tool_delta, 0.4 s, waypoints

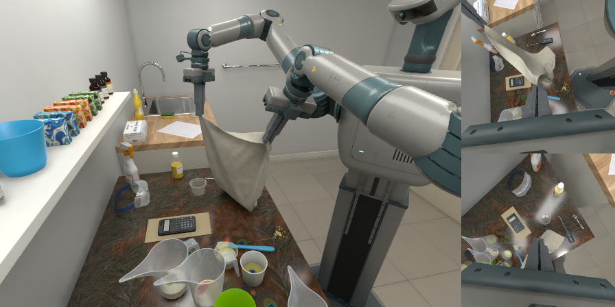R -123 294 908, -6 100 -7, 54 9 84, 2. L 113 300 668, -30 89 35, 95 25 18, 3. Camera 1508, 0 46 89, 100 0 0

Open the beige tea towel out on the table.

R538552382513503546503 L564407428522513510501
